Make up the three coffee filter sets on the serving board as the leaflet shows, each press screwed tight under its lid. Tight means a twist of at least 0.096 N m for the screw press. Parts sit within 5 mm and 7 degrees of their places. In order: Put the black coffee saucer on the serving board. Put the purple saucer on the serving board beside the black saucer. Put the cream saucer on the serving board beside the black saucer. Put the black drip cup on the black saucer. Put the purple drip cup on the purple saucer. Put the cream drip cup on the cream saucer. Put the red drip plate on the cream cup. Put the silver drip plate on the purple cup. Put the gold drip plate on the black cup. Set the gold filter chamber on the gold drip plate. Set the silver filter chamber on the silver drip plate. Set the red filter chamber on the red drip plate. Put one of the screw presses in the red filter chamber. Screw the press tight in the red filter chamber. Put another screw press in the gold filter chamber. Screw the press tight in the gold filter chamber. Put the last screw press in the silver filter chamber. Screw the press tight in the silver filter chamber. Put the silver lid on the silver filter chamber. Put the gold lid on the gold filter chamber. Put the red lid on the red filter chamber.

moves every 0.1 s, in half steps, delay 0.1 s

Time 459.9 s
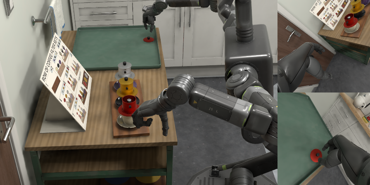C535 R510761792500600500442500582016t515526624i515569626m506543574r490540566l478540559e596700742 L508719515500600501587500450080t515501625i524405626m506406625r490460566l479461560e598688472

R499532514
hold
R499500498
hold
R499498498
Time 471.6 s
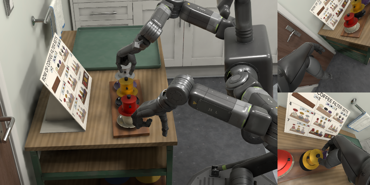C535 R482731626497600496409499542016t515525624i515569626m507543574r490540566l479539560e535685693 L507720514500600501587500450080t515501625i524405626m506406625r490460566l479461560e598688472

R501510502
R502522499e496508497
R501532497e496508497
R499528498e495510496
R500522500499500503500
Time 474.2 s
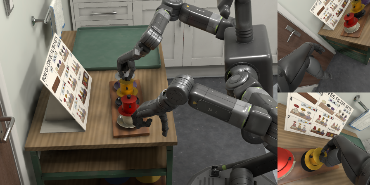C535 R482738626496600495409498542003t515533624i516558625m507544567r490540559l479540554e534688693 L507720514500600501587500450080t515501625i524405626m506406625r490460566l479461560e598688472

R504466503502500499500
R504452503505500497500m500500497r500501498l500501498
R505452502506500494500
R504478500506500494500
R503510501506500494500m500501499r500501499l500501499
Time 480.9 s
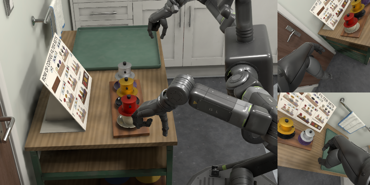C535 R517714674500600500401500517016t515526624i515569626m506544574r490540566l478539560e580687736 L508719514500600501587500450080t515501625i524405626m506406625r490460566l479461560e598688472

done
